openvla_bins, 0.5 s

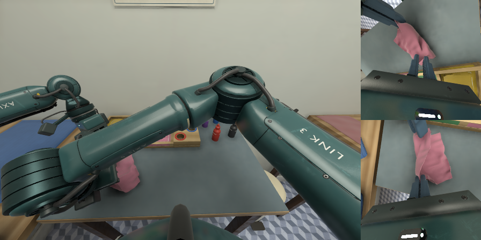R -213 175 331, -20 48 86, 90 -27 35, 2. L -244 97 402, 29 87 39, -77 -2 63, 12. Base. Head 0 37. Camera 399, 0 -80 -60

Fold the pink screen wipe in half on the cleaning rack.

128 128 128 128 128 128 0 123 124 130 126 127 127 51 128 128 128 128 128
